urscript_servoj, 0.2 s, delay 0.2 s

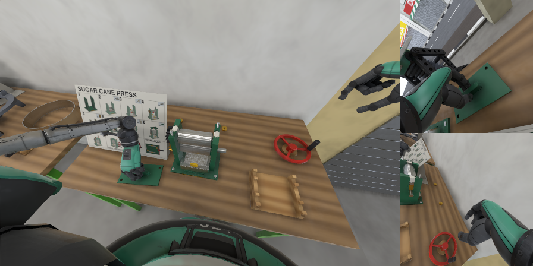R joints 58 89 -45 103 121 -60 -33, 458 -345 346, 11 20 -97, 71 67 21, 21, tips 15 22 125, 15 73 126, 6 44 74, -10 40 66, -22 39 59. L joints 52 70 -79 101 100 -92 -150, 281 314 28, 1 -18 -98, 100 9 -1, 8, tips 15 -35 124, 23 -58 125, 6 -58 125, -10 -41 60, -21 -40 54. Torso joints 340. Base. Head 10 48. Camera 95 14 572, 63 12 -77, 17 -98 -1
servoj([1.0195, 1.5592, -0.7775, 1.8011, 2.1148, -1.0533, -0.5793]) # right
rq_move(198) # right
set_thumb([0.015, 0.022, 0.125]) # right
set_index([0.015, 0.073, 0.126]) # right
set_middle([0.006, 0.044, 0.074]) # right
set_ring([-0.010, 0.040, 0.066]) # right
set_little([-0.022, 0.039, 0.059]) # right
servoj([0.9036, 1.2179, -1.3801, 1.7584, 1.7472, -1.6006, -2.6214]) # left
rq_move(234) # left
set_thumb([0.015, -0.035, 0.124]) # left
set_index([0.023, -0.058, 0.125]) # left
set_middle([0.006, -0.058, 0.125]) # left
set_ring([-0.010, -0.041, 0.060]) # left
set_little([-0.021, -0.040, 0.054]) # left
set_torso([0.340])
set_base([0.000, 0.000, 0.0000])
set_head([0.1743, 0.8392])

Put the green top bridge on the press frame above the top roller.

servoj([1.0187, 1.5619, -0.7782, 1.8018, 2.1179, -1.0521, -0.5817]) # right
set_little([-0.021, 0.040, 0.059]) # right
servoj([0.9331, 1.2629, -1.3441, 1.8219, 1.7906, -1.6429, -2.5698]) # left
rq_move(255) # left
set_thumb([0.018, -0.063, 0.112]) # left
set_index([0.021, -0.045, 0.120]) # left
set_middle([0.006, -0.043, 0.118]) # left
set_ring([-0.010, -0.042, 0.056]) # left
set_little([-0.021, -0.040, 0.053]) # left
